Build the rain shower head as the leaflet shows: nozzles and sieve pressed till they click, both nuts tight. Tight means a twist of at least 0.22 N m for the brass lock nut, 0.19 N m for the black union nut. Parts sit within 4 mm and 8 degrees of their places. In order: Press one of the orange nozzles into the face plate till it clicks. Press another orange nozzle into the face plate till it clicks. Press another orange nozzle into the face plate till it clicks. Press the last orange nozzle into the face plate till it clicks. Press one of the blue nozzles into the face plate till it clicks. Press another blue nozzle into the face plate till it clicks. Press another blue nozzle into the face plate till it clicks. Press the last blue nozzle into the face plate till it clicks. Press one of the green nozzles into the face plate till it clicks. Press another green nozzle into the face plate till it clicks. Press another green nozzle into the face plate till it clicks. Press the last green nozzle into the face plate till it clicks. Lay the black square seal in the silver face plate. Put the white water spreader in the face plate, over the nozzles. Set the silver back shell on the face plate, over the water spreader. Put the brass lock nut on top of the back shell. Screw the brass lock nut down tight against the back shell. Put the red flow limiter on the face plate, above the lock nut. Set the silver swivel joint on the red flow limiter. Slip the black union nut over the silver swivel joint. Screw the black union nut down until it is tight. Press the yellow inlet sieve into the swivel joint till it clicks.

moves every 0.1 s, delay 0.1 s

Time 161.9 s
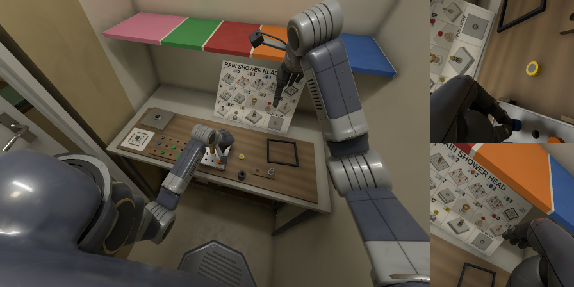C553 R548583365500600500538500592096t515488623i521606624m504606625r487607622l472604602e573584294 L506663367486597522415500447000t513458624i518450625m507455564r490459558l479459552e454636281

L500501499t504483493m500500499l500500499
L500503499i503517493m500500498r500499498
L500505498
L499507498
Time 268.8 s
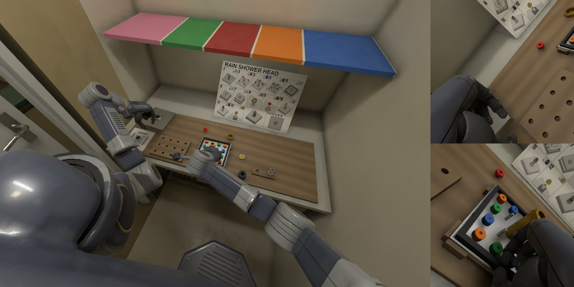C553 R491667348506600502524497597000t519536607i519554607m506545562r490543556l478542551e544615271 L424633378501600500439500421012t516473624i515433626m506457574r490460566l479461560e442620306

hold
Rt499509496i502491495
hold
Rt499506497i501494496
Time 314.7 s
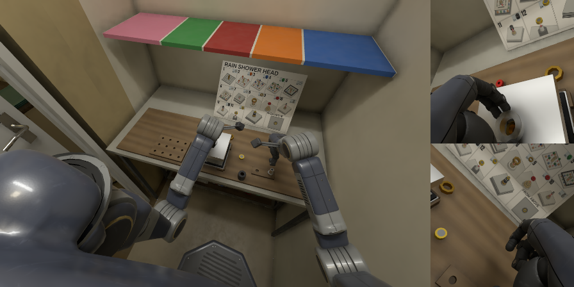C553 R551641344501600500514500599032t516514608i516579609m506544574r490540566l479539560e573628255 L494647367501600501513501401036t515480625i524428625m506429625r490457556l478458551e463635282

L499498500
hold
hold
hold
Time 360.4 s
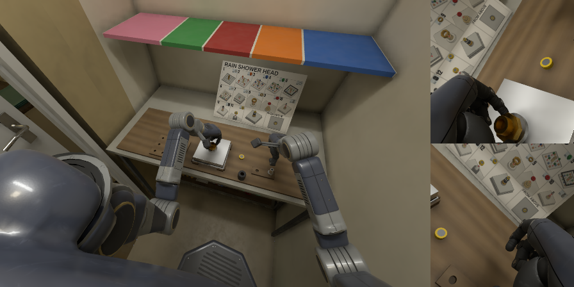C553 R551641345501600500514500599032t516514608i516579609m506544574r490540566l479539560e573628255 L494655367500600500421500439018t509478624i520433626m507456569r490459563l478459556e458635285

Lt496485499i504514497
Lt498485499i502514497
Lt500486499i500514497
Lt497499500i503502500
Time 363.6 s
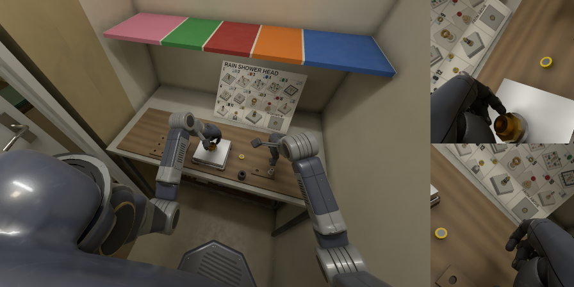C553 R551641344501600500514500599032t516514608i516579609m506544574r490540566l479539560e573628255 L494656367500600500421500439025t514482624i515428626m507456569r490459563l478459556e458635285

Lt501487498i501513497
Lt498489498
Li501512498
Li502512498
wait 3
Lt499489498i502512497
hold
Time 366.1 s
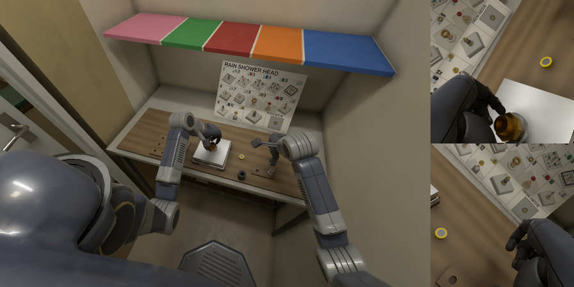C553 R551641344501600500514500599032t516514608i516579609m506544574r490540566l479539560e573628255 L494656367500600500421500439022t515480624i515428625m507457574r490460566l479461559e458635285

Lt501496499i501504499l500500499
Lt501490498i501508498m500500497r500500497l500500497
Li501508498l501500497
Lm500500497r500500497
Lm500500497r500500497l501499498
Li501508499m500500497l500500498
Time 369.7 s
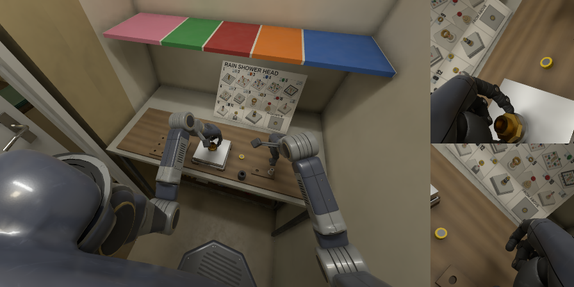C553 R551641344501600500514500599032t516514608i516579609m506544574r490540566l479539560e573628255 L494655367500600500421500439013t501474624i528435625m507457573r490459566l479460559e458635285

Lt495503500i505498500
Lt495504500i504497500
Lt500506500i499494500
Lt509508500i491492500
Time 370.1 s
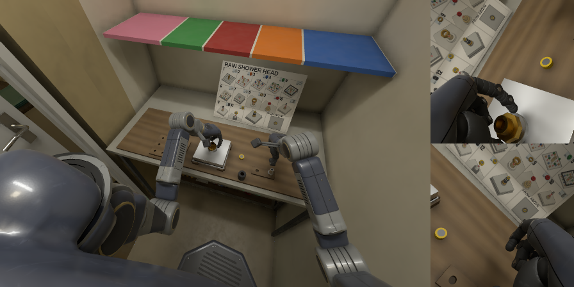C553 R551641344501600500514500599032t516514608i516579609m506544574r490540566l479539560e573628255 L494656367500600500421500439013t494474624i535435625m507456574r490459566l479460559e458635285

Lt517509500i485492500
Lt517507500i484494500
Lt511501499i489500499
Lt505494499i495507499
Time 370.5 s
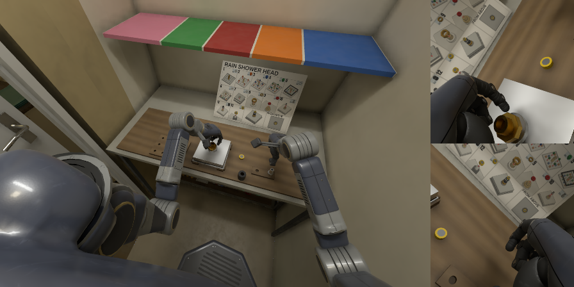C553 R551641344501600500514500599032t516514608i516579609m506544574r490540566l479539560e573628255 L494656367500600500421500439027t509483625i520426625m507456574r490459566l479460559e458635285

Lt502488498i499512498
Lt499488498i501512498
Li502509499
Lt497490499i503509499
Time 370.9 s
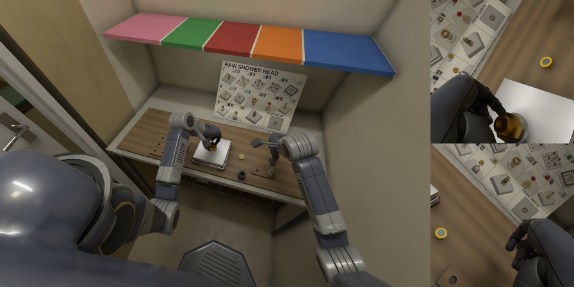C553 R551641344501600500514500599032t516514608i516579609m506544574r490540566l479539560e573628255 L494656367500600500421500439019t514478624i515431625m507456574r490459566l479460559e458635285

Lt496490499i505509498
L500500499t495489499i506510498
Lt494488498i506511497
Lt495487499i505512498
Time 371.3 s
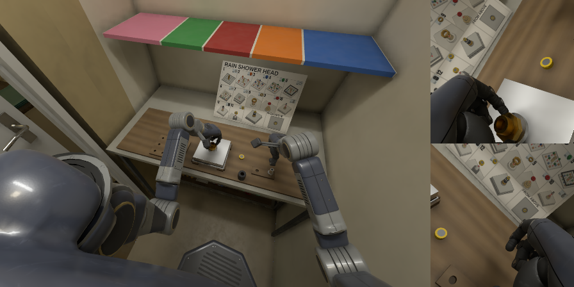C553 R551641344501600500514500599032t516514608i516579609m506544574r490540566l479539560e573628255 L494655367500600500421500439019t510478624i519432625m507456574r490459566l479460559e458635285

Lt496486499i504512498
Lt498486499i502512498
Lt495498500i504502500
Lt495501500i504499500
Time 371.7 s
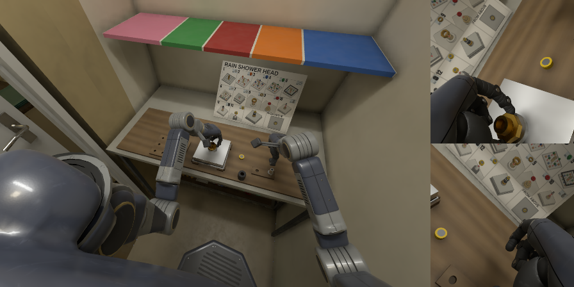C553 R551641345501600500514500599032t516514608i516579609m506544574r490540566l479539560e573628255 L494656367500600500421500439010t499472624i530437625m507456574r490459566l479460559e458635285

Lt495504500i504497500
Lt499505500i502495500
Lt506507500i495493500
Lt514509500i487491500
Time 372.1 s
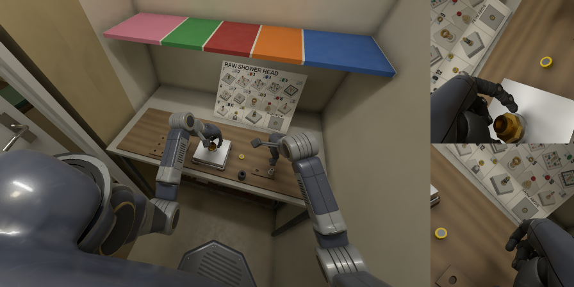C553 R551641344501600500514500599032t516514608i516579609m506544574r490540566l479539560e573628255 L494656367500600500421500439014t494475624i535434625m507456574r490459566l479460559e458635285

Lt517508500i483493500
Lt514503500i487497500
Lt508496499i493504499
Lt503490499i498511499
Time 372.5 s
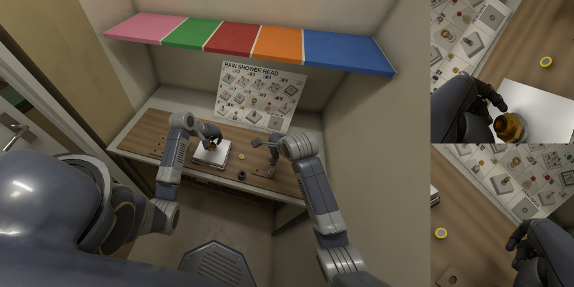C553 R551641344501600500514500599032t516514608i516579609m506544574r490540566l479539560e573628255 L494656367500600500421500439027t512483624i518425625m507456574r490459566l479460559e458635285

Lt501487498i500513498
Lt498490498i501510498
Lt497491498i502509498
Lt496490499i504509498
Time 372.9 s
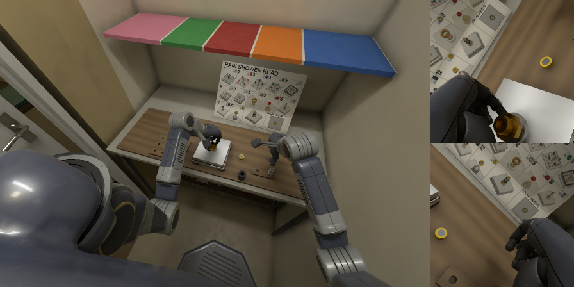C553 R551641344501600500514500599032t516514608i516579609m506544574r490540566l479539560e573628255 L494656367500600500421500439019t514478624i515431625m507456574r490459566l479460559e458635285

Lt495489499i506510498
Lt494488499i506510498
Lt494487499i505511498
Lt495486499i504512498
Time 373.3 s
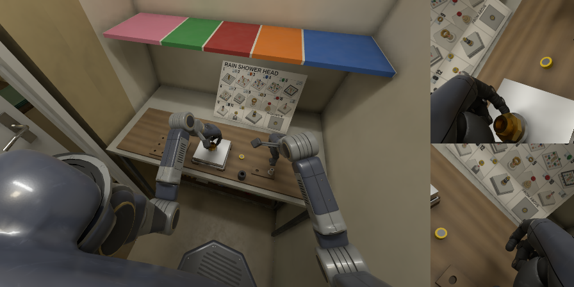C553 R551641345501600500514500599032t516514608i516579609m506544574r490540566l479539560e573628255 L494656367500600500421500439017t508477624i522432625m507456574r490459566l479460559e458635285

Lt497486499i503513498
Lt499487499
Lt496500500i504500500
Lt495503500i505497500
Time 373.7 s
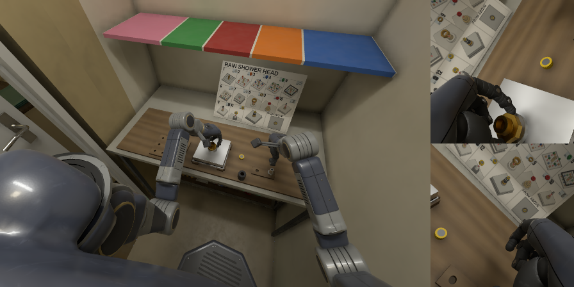C553 R551641345501600500514500599032t516514608i516579609m506544574r490540566l479539560e573628255 L494656367500600500421500439009t499471624i531437626m507456574r490459566l479460559e458635285

Lt496504500i504496500
Lt502507500i498494500
Lt511508500i490492500
Lt517509500i484492500
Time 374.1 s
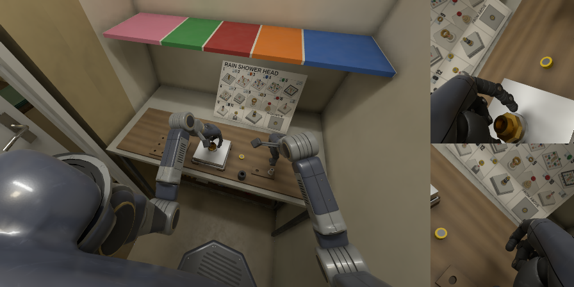C553 R551641344501600500514500599032t516514608i516579609m506544574r490540566l479539560e573628255 L494656367500600500421500439016t495475625i534433626m507456574r490459566l479460559e458635285

Lt516506499i484494499
Lt510500499i490501499
Lt504492499i496508499
Lt502488499i500513499
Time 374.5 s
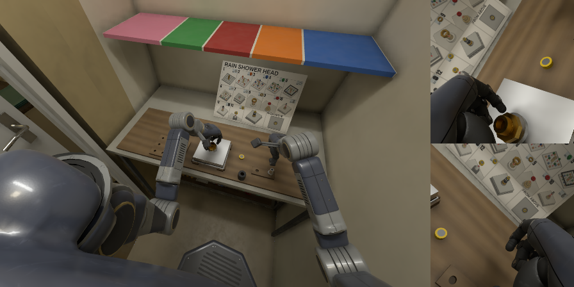C553 R551641344501600500514500599032t516514608i516579609m506544574r490540566l479539560e573628255 L494656367500600500421500439027t513483624i516426625m507456574r490459566l479460559e458635285

Lt498489498i501512498
Li502509498
L500500499t497490498i504509498
Lt495490499i505509498
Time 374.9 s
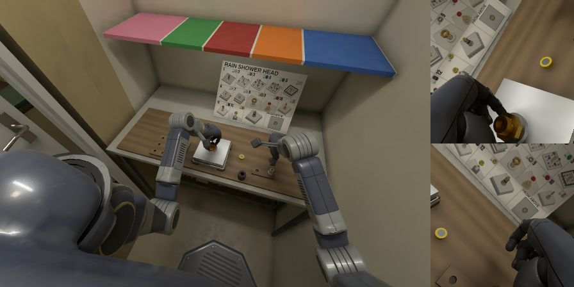C553 R551641344501600500514500599032t516514608i516579609m506544574r490540566l479539560e573628255 L494656367500600500421500439019t514478624i515432625m507456574r490459566l479460559e458635285

Lt494488499i505510498
Lt494487499i505511498
Lt495487499i505512498
Lt496486499i504512498
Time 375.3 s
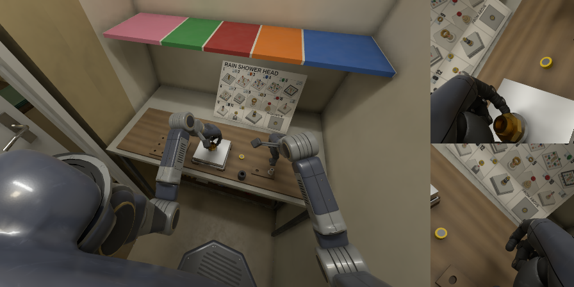C553 R552637341501600500514500599032t516514608i516579609m506544574r490540566l479539560e573624252 L495652364500600500421500439017t506476624i523433625m507456574r490459566l479460559e458632282

Li502512498
Lt495498500i504502500
Lt495502500i504498500
Lt495504500i504496500
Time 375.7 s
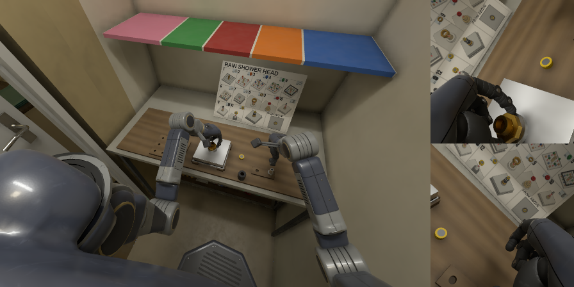C553 R551641345501600500514500599032t516514608i516579609m506544574r490540566l479539560e573628255 L494656367500600500421500439009t498471624i531437625m507456574r490459566l479460559e458635285

Lt500505500i501495500
Lt508508500i494493500
Lt515509500i486492500
Lt517508500i483493500
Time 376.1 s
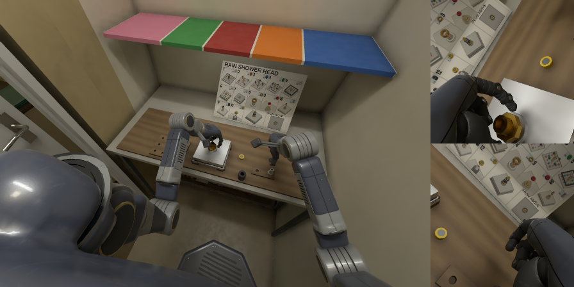C553 R551641344501600500514500599032t516514608i516579609m506544574r490540566l479539560e573628255 L494656367500600500421500439018t497477625i533432626m507456574r490459566l479460559e458635285

Lt513502499i488498499
Lt507495499i494506499
Lt503489498i499511498
Lt501488498i500512498
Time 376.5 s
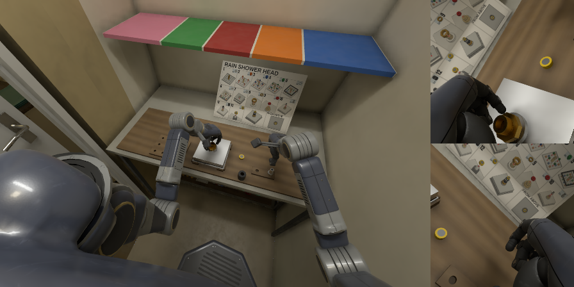C553 R551641344501600500514500599032t516514608i516579609m506544574r490540566l479539560e573628255 L494656367500600500421500439025t514481624i516427625m507456574r490459566l479460559e458635285

Lt498490499i502509499
Lt497490499
Lt495490498i504509498
Lt494489498i505510497
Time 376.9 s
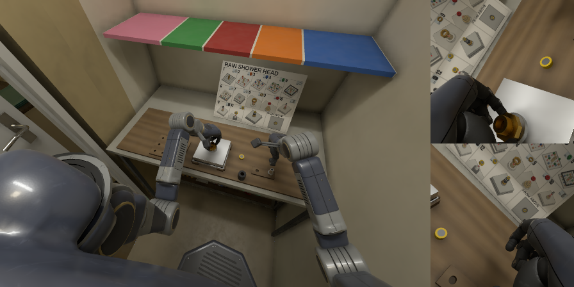C553 R551641344501600500514500599032t516514608i516579609m506544574r490540566l479539560e573628255 L494656367500600500421500439019t513478624i516432625m507456574r490459566l479460559e458635285

Lt494488498i506511497
Lt494487499i506511498
Lt495486499i504512498
Lt497486499i502512498
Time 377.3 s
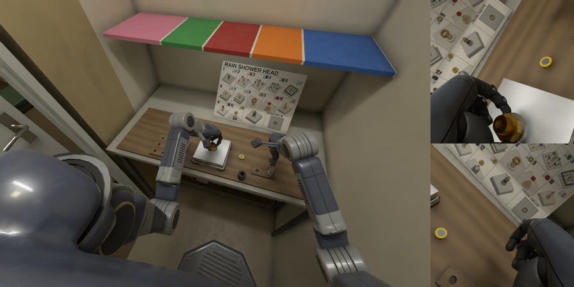C553 R551641344501600500514500599032t516514608i516579609m506544574r490540566l479539560e573628255 L494656367500600500421500439016t505476624i525434625m507456574r490459566l479460559e458635285

Li500511498
Lt495500500i504500500
Lt494504500i505497500
Lt496505500i503495500
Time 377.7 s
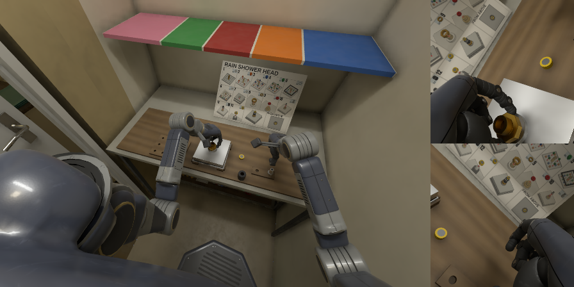C553 R552637341501600500514500599032t516514608i516579609m506544574r490540566l479539560e573624252 L495652364500600500421500439009t497471624i532438625m507456574r490459566l479460559e458632282

Lt504507500i497493500
Lt513509500i489491500
Lt518508500i484492500
Lt515505500i485497500
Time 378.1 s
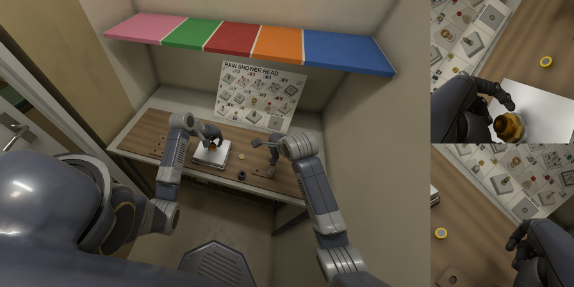C553 R551641344501600500514500599032t516514608i516579609m506544574r490540566l479539560e573628255 L494656367500600500421500439021t499478624i530430625m507456574r490459566l479460559e458635285

Lt509498499i492503499
Lt504491499i497510499
Lt501487498i500513498
Lt498490499i501510499
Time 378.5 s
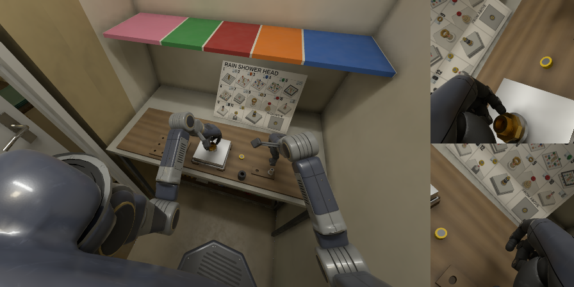C553 R551641344501600500514500599032t516514608i516579609m506544574r490540566l479539560e573628255 L494656367500600500421500439022t514480624i516430625m507456574r490459566l479460559e458635285

Li502509498
Lt497490498i504509498
Lt495489499i505510498
Lt494488499i506510498
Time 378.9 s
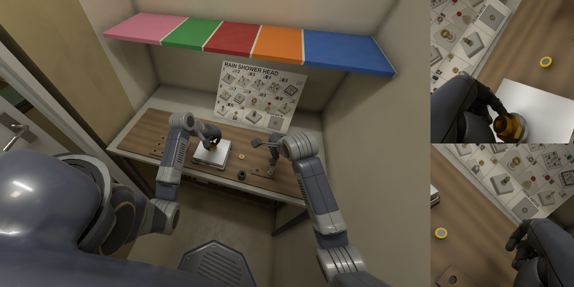C553 R551641345501600500514500599032t516514608i516579609m506544574r490540566l479539560e573628255 L494656367500600500421500439019t513478624i517432625m507456574r490459566l479460559e458635285

Lt494487499i506511498
Lt495486499i505512498
Lt497486499i503512498
Lt499487499i501512498
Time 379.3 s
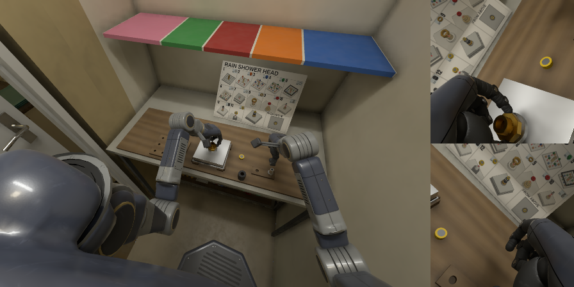C553 R552637341501600500514500599032t516514608i516579609m506544574r490540566l479539560e573624252 L495652364500600500421500439014t503474624i527435625m507456574r490459566l479460559e458632282

Lt496499500i504501500
Lt495503500i504497500
Lt495504500i503496500
L500500499t500506500i499494500
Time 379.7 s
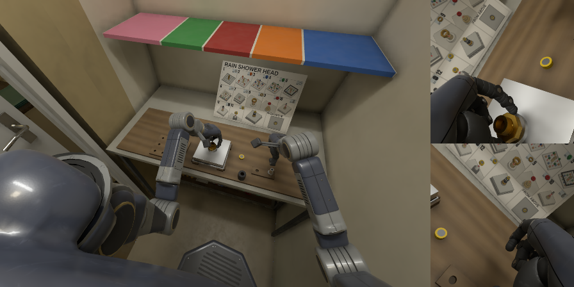C553 R551641345501600500514500599032t516514608i516579609m506544574r490540566l479539560e573628255 L494656367500600500421500439011t496472624i533437625m507456574r490459566l479460559e458635285

Lt509508500i492492500
Lt516509500i485492500
Lt517507500i483494500
Lt512501499i489500499
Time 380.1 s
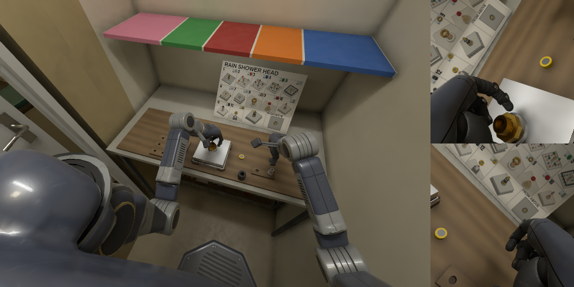C553 R551641344501600500514500599032t516514608i516579609m506544574r490540566l479539560e573628255 L494656367500600500421500439023t503480625i526428626m507456574r490459566l479460559e458635285

Lt506493499i496507499
Lt502488498i500512498
Lt498488498i501512498
hold
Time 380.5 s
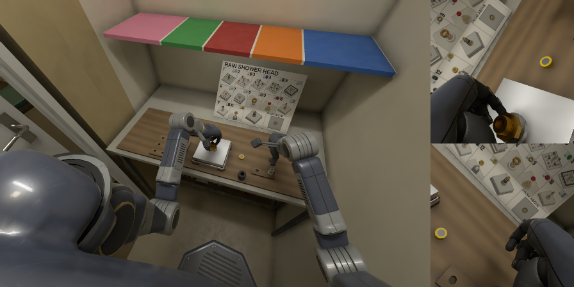C553 R551641344501600500514500599032t516514608i516579609m506544574r490540566l479539560e573628255 L494656367500600500421500439020t515479624i516431625m507456574r490459566l479460559e458635285

Lt497490498i503509498
Lt496490498i505509498
Lt495489498i506510498
Lt494488499i506511498
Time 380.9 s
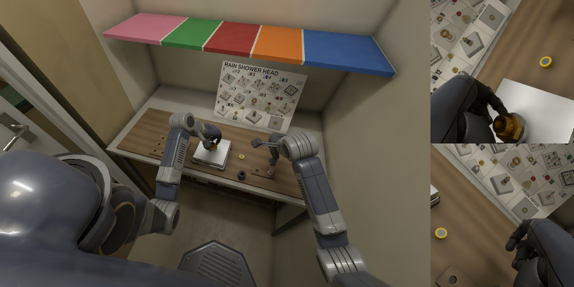C553 R551641344501600500514500599032t516514608i516579609m506544574r490540566l479539560e573628255 L494656367500600500421500439019t511478624i518432625m507456574r490459566l479460559e458635285

Lt494487499i504512498
Lt495486499i503512498
Lt498486499i502512498
Lt495497500i504502500
